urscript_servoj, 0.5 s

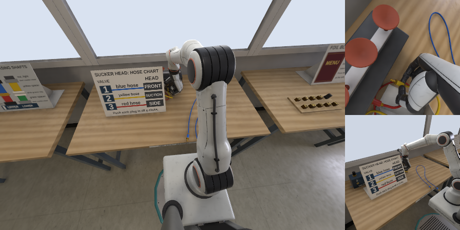R joints -8 30 90 -19 73 82, 660 129 880, 3 61 -79, -9 -79 -61, 0, tips 24 50 154, 26 78 156, 9 65 88, -15 61 79, -31 60 72. Torso joints 463. Base. Camera 13 150 1518, 56 -5 -83, -10 -100 0
servoj([-0.1331, 0.5249, 1.5655, -0.3284, 1.2698, 1.4259])
rq_move(255)
set_thumb([0.024, 0.050, 0.154])
set_index([0.026, 0.078, 0.156])
set_middle([0.009, 0.065, 0.088])
set_ring([-0.015, 0.061, 0.079])
set_little([-0.031, 0.060, 0.072])
set_torso([0.463])
set_base([0.000, 0.000, 0.0000])

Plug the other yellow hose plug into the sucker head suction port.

servoj([-0.1375, 0.5251, 1.5681, -0.3307, 1.2540, 1.4339])
set_thumb([0.027, 0.066, 0.147])
set_index([0.029, 0.063, 0.148])
set_ring([-0.015, 0.062, 0.079])
